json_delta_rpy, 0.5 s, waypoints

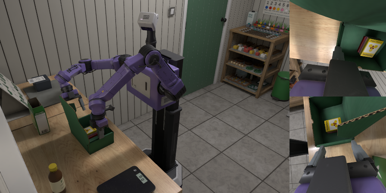R 527 -95 115, -1 58 -82, 100 1 -1, 86. L 503 154 88, 0 0 -100, 2 -100 0, 0. Base. Camera 903 1035 904, -53 -67 -52, -79 61 1

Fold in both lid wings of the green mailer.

{"right": {"position": {"x": -20.6, "y": 14.6, "z": -32.0}, "rotation": {"roll": -8.3, "pitch": -0.6, "yaw": 0.1}}, "left": {"position": {"x": 0.7, "y": 0.2, "z": -12.1}, "rotation": {"roll": 0.1, "pitch": 0.5, "yaw": -0.4}}, "base": {"forward": 0.1, "left": 0.0, "turn_left": 0.0}}
